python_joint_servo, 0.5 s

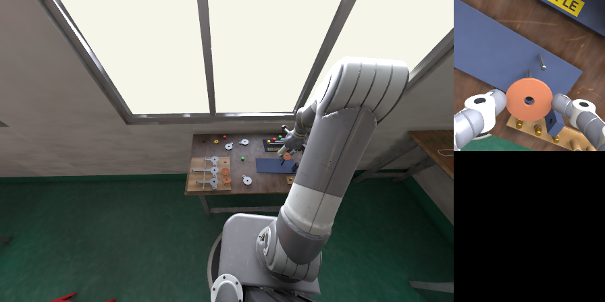R joints 9 29 -8 112 -6 45 28, 542 -131 882, 0 0 -100, 51 -86 0, 48, tips 0 -37 176, 30 99 174, 0 34 178, -30 99 174. Torso joints 735. Base. Camera 13 164 1595, 59 6 -81, 10 -100 0
arm.servo_j([0.152, 0.508, -0.134, 1.960, -0.108, 0.789, 0.490])
arm.gripper.move(0.048)
arm.move_thumb(0.000, -0.037, 0.176)
arm.move_index(0.030, 0.099, 0.174)
arm.move_middle(0.000, 0.034, 0.178)
arm.move_ring(-0.030, 0.099, 0.174)
torso.move(0.735)
base.move(0.000, 0.000, 0.000)

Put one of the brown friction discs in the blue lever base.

arm.servo_j([0.156, 0.544, -0.128, 1.964, -0.087, 0.741, 0.498])
arm.gripper.move(0.033)
arm.move_thumb(0.000, -0.031, 0.174)
arm.move_middle(0.000, 0.026, 0.176)
